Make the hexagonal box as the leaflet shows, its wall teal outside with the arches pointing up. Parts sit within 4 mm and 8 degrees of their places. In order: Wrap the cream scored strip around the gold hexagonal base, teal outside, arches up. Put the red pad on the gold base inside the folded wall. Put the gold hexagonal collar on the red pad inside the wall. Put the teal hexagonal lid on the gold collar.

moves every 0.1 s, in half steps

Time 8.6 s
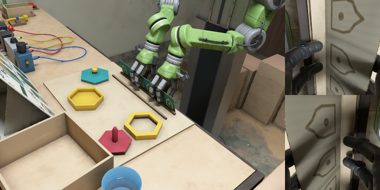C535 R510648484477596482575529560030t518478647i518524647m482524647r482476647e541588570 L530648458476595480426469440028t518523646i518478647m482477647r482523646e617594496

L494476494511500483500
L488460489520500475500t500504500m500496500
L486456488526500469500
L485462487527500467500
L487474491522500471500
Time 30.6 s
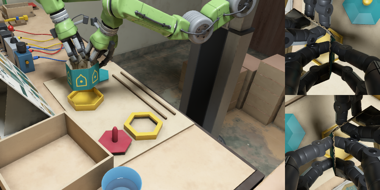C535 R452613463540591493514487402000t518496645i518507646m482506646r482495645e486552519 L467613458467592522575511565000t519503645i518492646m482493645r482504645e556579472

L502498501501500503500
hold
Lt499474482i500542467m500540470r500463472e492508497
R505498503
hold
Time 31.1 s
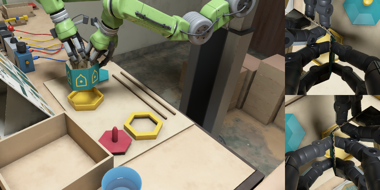C535 R452613463540591493514487402000t518496645i518507646m482506646r482495645e486552519 L466613458467592522575512565000t518503645i518492646m482493645r482504645e556579472

R505498503
hold
hold
R504502501 L503502499
R504516501e497514498 L503516499e495522497
R503534502e498532499 L502534501e495540497
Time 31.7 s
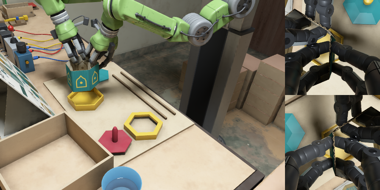C535 R452615463540592493514487402000t518496645i518507646m482506646r482495645e486553519 L467616458467592522575512565000t518503645i518492646m482493645r482504645e556581472

R503548502e497548498 L502548501e495554497
R502550501e497550498 L500548500e497552498
R503550502e497550498 L502548501e497550498
R503540502e498540499 L503540502e498542499
R503522502e497522498 L503522502e498524499
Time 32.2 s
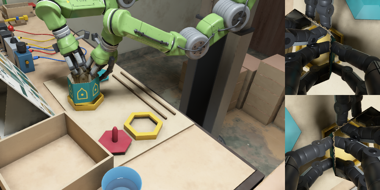C535 R452628463540591493514487402000t518496645i518507646m482506646r482495645e486566519 L466628458467592522575512565000t518503645i518492646m482493645r482504645e556594472

Le497506498
hold
R505498503
hold
hold
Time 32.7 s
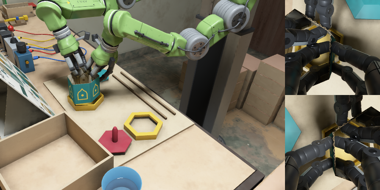C535 R452628463540591493514487402000t518496645i518507646m482506646r482495645e486567519 L467628458467592522575512565000t518503645i518492646m482493645r482504645e556595472

R504500505501500498500 L502500501503500499500
R504500508504502498500 L502500504504502501500
R505500511507502497500 L504500508506502499500
R505502511507502497500 L505500511507502497500
R507502512507502497500 L503500509507502497500
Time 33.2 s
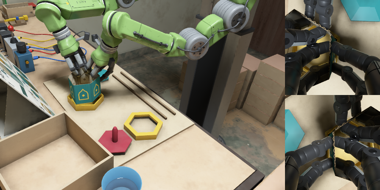C535 R452628464541591497513491401000t518496645i518507646m482506646r482495645e485566519 L467628460469591526576507565000t518503645i518492646m482493645r482504645e556594472

R505502511506502499500 L503502507506502499500
Ri500460468m500459467r500536473 L502500504
hold
R505498503
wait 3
R504502501 L503500499
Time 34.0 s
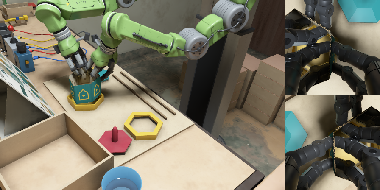C535 R453629465542591498512492401000t518496645i518507646m482506646r482495645e485566519 L467629461470591528576506564000t518503645i518492646m482493645r482504645e555594471

R504504501 L503504499
R504504501 L503504499
R504504501 L501502498
R506502499 L501502498
R504502498 L503502499t501474483i500542466r500463473
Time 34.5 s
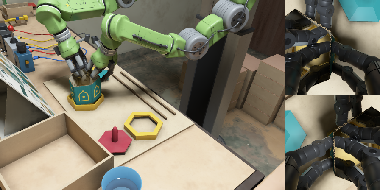C535 R453630465542591498512492401000t518496645i518506646m482506646r482495645e485566518 L467630460470591528576506564000t518503645i518492646m482493645r482504645e555594471

R504502498 L503502499
R504504501 L503502499
R506504502 L501504498499498502500
R505508503497498501500 L503506499
R505510503 L503508499498498503500
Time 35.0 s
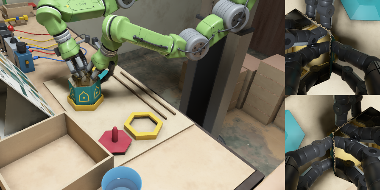C535 R453631464541591498512492401000t518496645i518506646m482506646r482495645e485567518 L467631460469591527576506565000t519503645i518492646m482493645r482504645e556595472

R505510503497500501500 L503510502498500503500
R504512505497500501500 L503510502496500502500
R503512507496500502500 L502512504
R504510505 L501510503
R502510504497500501500 L502508504499500502500
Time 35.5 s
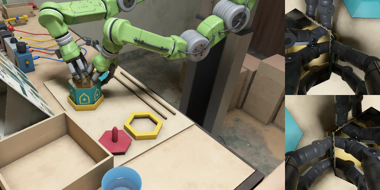C535 R453634465540591495513489401000t518496645i518507646m482506646r482495645e486570520 L467634460468591525576509565000t519503645i518492646m482493645r482504645e557597473

R503508502 L502508501
R502508504 L502506501
L501502498
hold
hold
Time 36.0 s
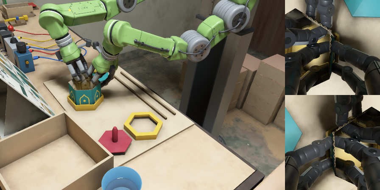C535 R453636465540591495513488402000t518496645i518507646m482506646r482495645e486571520 L467636460468591524576510565000t519503645i518492646m482493645r482504645e558597473

L502500501
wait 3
L503502499
hold
hold
Rt500514493i500476486m500476486r500520489 L503500502t500486492i500525486m500523487r500480489
R502498504t500499500i500499500m500499500r500501500 Lt499500500i500501500m500501500r500499500
Ri500501500m500501500r500499500 L505500503t500501500i500499500m500499500r500501500
R503498507t500499500i500501500m500501500r500499500 Lt500501500i500499500m500499500r500501500
Rt500499499i500501499m500501499r500499499 L505498503t500502499i500499499m500499499r500502499
R503494507t500498499i500501499m500501499r500498499 L503494502t500503499i500499499m500499499
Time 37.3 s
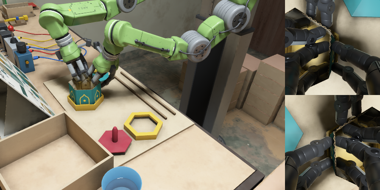C535 R453635465541591495513489402001t518493645i518510647m482509647r482493645e486571520 L468636460468591524576510565001t519506646i518489646m482490646r482506646e558597473

R502484504t500493500i500505499m500506499r500493500 L503484502t500509500i500494499m500494499r500508500
R503472502t500493501i500506500m500507500r500493501 L502472501t500508501i500494500m500493500r500508501
R504458501i500504501m500505501 L502460501i500496501m500495501
R504452501i500503501m500502501r500497501 L502454501m500499501
R504464501t500499501 L502466501m500501501
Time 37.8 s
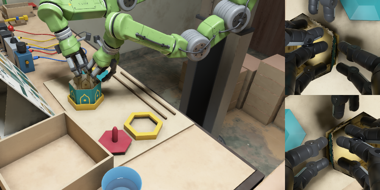C535 R453629466540591494513488401011t518486646i518513646m482515646r482486646e487569521 L468630460467591524575510565013t519514646i518486646m482484646r482514646e557596473

Ri500503501 Li500499501
Li500499501
Ri500503501
R504496501i500504501 L502496501
R502488504502504501500 L503486499497506501500
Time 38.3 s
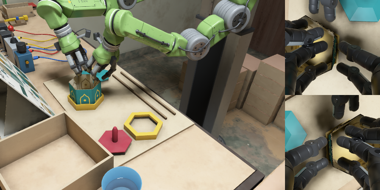C535 R453626466541591495513489401012t518485647i518514646m482515647r482486646e487568521 L468627460467591525575510565013t519515646i518485647m482485646r482514646e557595473

R499480509503510502500t500497500i500507501m500502500r500497500 L506478494493514500500t500504500i500495500m500497500r500504500
R490476525508530506500t500491500i500513501m500508500r500491501 L512474479483534500500t500509500i500488500m500491500r500509500
R482476541515552510500t500486500i500515500m500513500r500486500 L518478462472554498500t500514500i500484499m500486500r500514500
R473482554520574513500t500486500i500513499m500515500r500485500 L521484447465572498500i500489499m500488500r500512500
R470490559520586513500i500508499e519534544 L522494442462584496500t500507500i500494500e485478487
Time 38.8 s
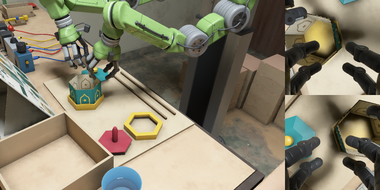C535 R448622473532594491479497402040t518473647i518529647m482526647r482474647e489573527 L471622453475595518593518532040t519527646i518471646m482474647r482526646e554590470

R466496564517594514500 L524498439463590494500
R463496562514594512500i500501500 L524498436464592493500
R465496559510592509500t500499500 L524498436467592488500
R470498552509586508500 L522500438470594484500
R478500540504566508500 L522498438473594482500
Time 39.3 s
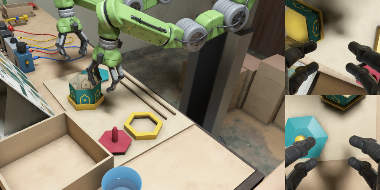C535 R438621488511598484414501449048t518468647i518532647m482532647r482468646e494584538 L477622436492600502586508450044t519530646i518470647m482470647r482529646e550583466

R485498526501544506500 L525498437476594482500
R494498516502522501500 L525498437480594479500
L524500439482594476500
L524502439486594471500
Re497500498 L526502440488592468500e487456487
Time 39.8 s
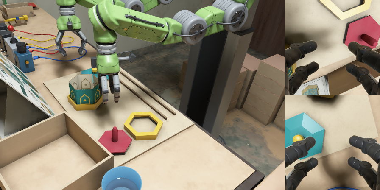C535 R435621492506598483406500467048t518468647i518532647m482532647r482468646e495586540 L483623421505599488528487405044t519530646i518470647m482470647r482529646e547575462

L526502440492592466500
L526500440495592465500
L526502440497590462500
L523504441500584461500
L522512445501570467500
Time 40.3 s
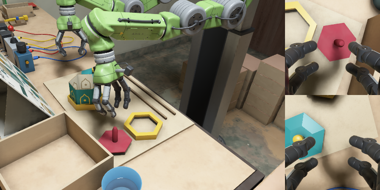C535 R435621492506598483406500467048t518468647i518532647m482532647r482468646e495586540 L490624403522593471441489420044t519530646i518470647m482470647r482529646e544565458

L521520451501552474500
L516518465500530486500
L512514479499512494500e498512489
Re500492500 Le496514495
L504502498
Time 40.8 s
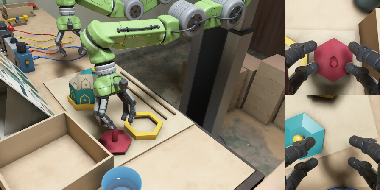C535 R435621492506598483406500467048t518468647i518532647m482532647r482468646e495586540 L493628395526590466422499438044t519530646i518470647m482470647r482529646e543566456

hold
hold
hold
hold
R501498498
hold
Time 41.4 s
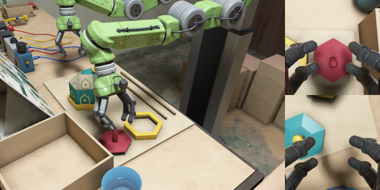C535 R435621492506598483406500467048t518468647i518532647m482532647r482468646e495585540 L493628395526590466422499438044t519530646i518470647m482470647r482529646e543566456

hold
hold
L503504499t500496500i500505500m500505500r500496500
L502512497
L501522496t500496500i500505500m500505500r500496500
L499528497t500496500i500505500m500505500r500496500
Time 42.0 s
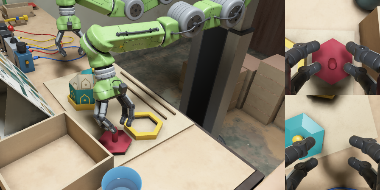C535 R435621492506598483406500467048t518468647i518532647m482532647r482468646e495585540 L493631394526590466422499438035t519526646i518474647m482475647r482526646e542567455

L503526499t499500500i500501500m500501500r500499500
L503518502t500493498i500511497m500510497r500490497
L502510501t500499500i500503500m500502500r500499500
L502504501t500497501i500504501m500504501r500497501
L503502502t500498501i500502501m500502501r500499501
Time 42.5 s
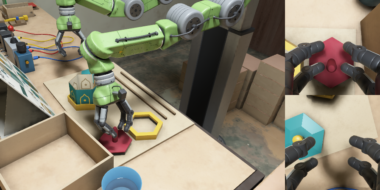C535 R435621492506598483406500467048t518468647i518532647m482532647r482468646e495585540 L492635394526590466422499438026t518522646i518480646m482480646r482521646e542568455

L503502502t500496501i500504501m500504501r500497501
L503502502t500495500i500506500m500505500r500496500
L503500499t500495500i500506500m500505500r500496500
Lt500495500i500506500m500506500r500495500
Lt500495500m500501500r500495500
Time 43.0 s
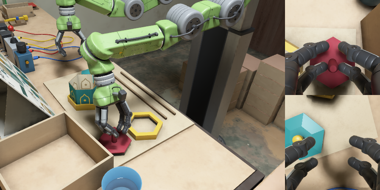C535 R435621492506598483406500467048t518468647i518532647m482532647r482468646e495585540 L492636394526590466422499438010t518514647i518488647m482486647r482517647e542568454

L503498502t500495500r500501500
Lt500492497i500513494m500515494r500487495
Lt500484491i500526485m500529485r500473486
Lt500481489i500530481m500534480r500467482
Lt500486492i500521487m500530483r500470485
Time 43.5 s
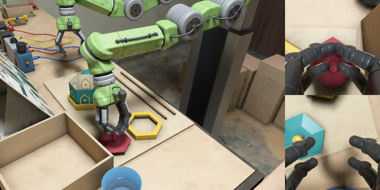C535 R435621492506598483406500467048t518468647i518532647m482532647r482468646e495585540 L492636394526590466422499438000t518507644i518497643m482488646r482516646e542568455

Lt500487493i500520488m500529484r500471485
L504496501
L504494501
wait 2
L503498502
hold
L503488502
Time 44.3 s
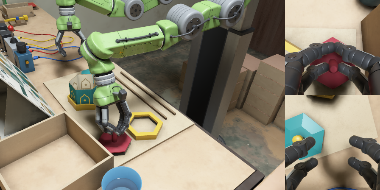C535 R435621492506598483406500467048t518468647i518532647m482532647r482468646e495585540 L493635394526590466422499438000t518507644i518497643m482488646r482516646e542568455

L503472502
L499448509502504501500
L494424520503512499500
L484410538503524499500
L472414556506538502500
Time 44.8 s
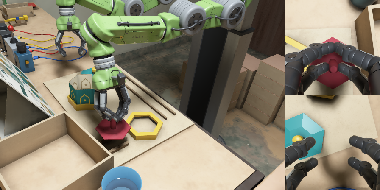C535 R435621492506598483406500467048t518468647i518532647m482532647r482468646e495585540 L491621397522591465417499445000t518507644i518497643m482488646r482516646e544565458

L458432573506548502500
L447454585504556501500
L442476593504558501500
L440490597502558501500
L439498601499558502500
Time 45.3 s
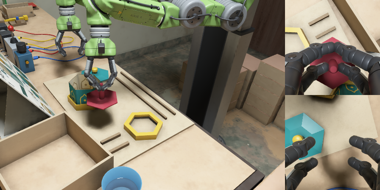C535 R435621492506598483406500467048t518468647i518532647m482532647r482468646e495585540 L476611418503592462401499489000t518507644i518497643m482488646r482516646e546564469

L438500603496558502500
L439500598496554502500
L442502593494548501500
L450508582494536501500
L459512564497522501500
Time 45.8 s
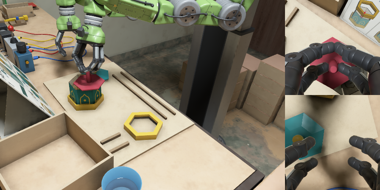C535 R435621492506598483406500467048t518468647i518532647m482532647r482468646e495585540 L460612443486590460405499533000t518507644i518497643m482488646r482516646e544567481

L473512544501510503500
L484508528501504503500
L494504513
L501500506
hold
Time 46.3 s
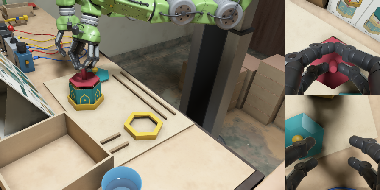C535 R435621492506598483406500467048t518468647i518532647m482532647r482468646e495585540 L455614449483590460407499537000t518507644i518497643m482488646r482516646e542567484

hold
hold
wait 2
L503500499
L504500498
hold
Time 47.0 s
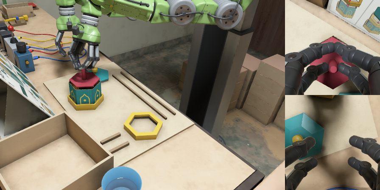C535 R435621492506598483406500467048t518468647i518532647m482532647r482468646e495585540 L455614449483590460407499537000t518507644i518497643m482488646r482516646e542567484

hold
hold
L502500501500502500500
L501502503500504500500
L501502503500506500500
L502502501500506500500
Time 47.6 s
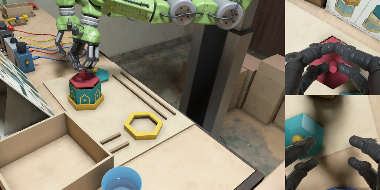C535 R435621492506598483406500467048t518468647i518532647m482532647r482468646e495585540 L455615450482590461408499540000t518507644i518497643m482488646r482516646e542568484

hold
L504500501
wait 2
L503500499
L503502499500502500500
L504504501
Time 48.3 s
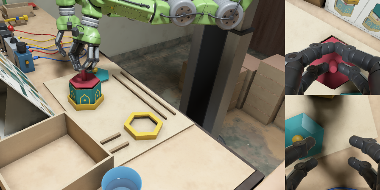C535 R435621492506598483406500467048t518468647i518532647m482532647r482468646e495585540 L455616450482590461409499541000t518507644i518497643m482488646r482516646e542568484

L504506501
L504506501
L504508501
hold
hold
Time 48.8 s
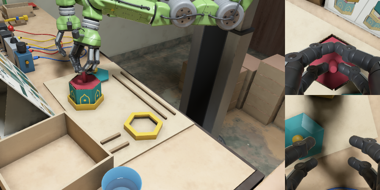C535 R435621492506598483406500467048t518468647i518532647m482532647r482468646e495585540 L455618450482590461409499541000t518507644i518497643m482488646r482516646e543569484

hold
L503504499
L503512499
L506522499
L506530499
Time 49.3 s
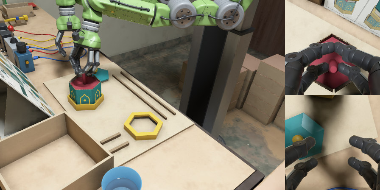C535 R435621492506598483406500467048t518468647i518532647m482532647r482468646e495585540 L455620450482590461409499541000t518507644i518497643m482488646r482516646e543570484

L506540499
L504546501
L504550501
L503548499
L501542498
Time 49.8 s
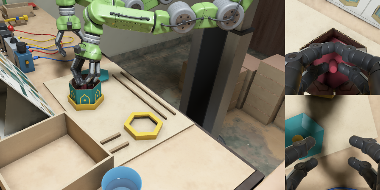C535 R435621492506598483406500467048t518468647i518532647m482532647r482468646e495585540 L455632450482590461409499541000t518507644i518497643m482488646r482516646e543575484

L499532497
L501520498
L503510499
L504504501
hold
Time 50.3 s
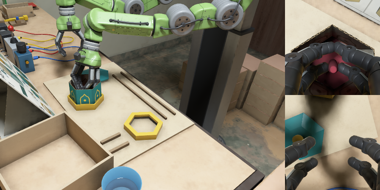C535 R435621492506598483406500467048t518468647i518532647m482532647r482468646e495585540 L455638449481590461409499541000t518507644i518497643m482488646r482516646e543577484

hold
hold
L503500499t500489494i500517490m500526486r500474487
L501498498t500498498i500504497m500513494r500485494
L500498500t500509501i500489502m500498499r500499499
L500496500t500512503i500483504m500492501r500504501
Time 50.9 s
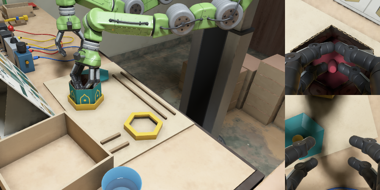C535 R435621492506598483406500467048t518468647i518532647m482532647r482468646e495585540 L454637450482590461409499541002t518512644i518493643m482485646r482516646e542576483

Lm500492501r500505501
L503490499i500490502m500493501r500505501
L504476501t500502500
L504458501m500496500
Re497502498 L504434501m500500499r500501500e498470499
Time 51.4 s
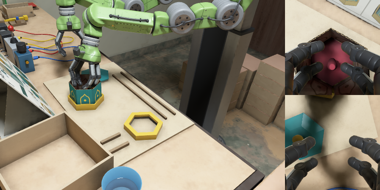C535 R435621492506598483406500467048t518468647i518532647m482532647r482468646e495585540 L454632450481590461409499542023t518520647i518480646m482478647r482521647e543575484

L504420501m500502500r500499500
L506432499502498501500
L513456495504494501500t500503500i500497500m500498500r500502500
L535472480509484501500t500509500i500491500m500492500r500508500
L558476464512474503500t500514500i500486500m500486500r500514500
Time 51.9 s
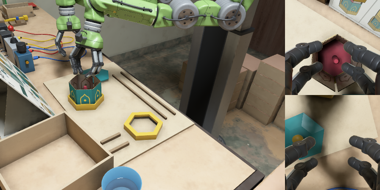C535 R435621492506598483406500467048t518468647i518532647m482532647r482468646e495586540 L459619447483592464406496535034t518525647i518475647m482475647r482525647e545570483

L583490452518464505500t500517500i500482500m500483500r500518500
L599502446523458506500t500518500i500481500m500481500r500519500
L606512446525454505500t500518500i500481500m500481500r500519500
L606514446524452504500t500518500i500481500m500481500r500519500
L606516443523450501500t500518500i500481500m500481500r500519500
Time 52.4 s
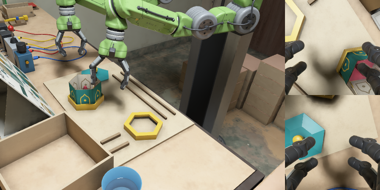C535 R435621492506598483406500467048t518468647i518532647m482532647r482468646e494586540 L484620435488597477401487496089t518553647i518448647m482448647r482552647e560576476

L606518439522450500500t500516500i500481500m500481500r500519500
L605522441523450498500t500517500i500481499m500481499r500519499
L603528444521450497500t500510500
L592542449519450496500t500507500
L577558458519452493500t500504499i500498500
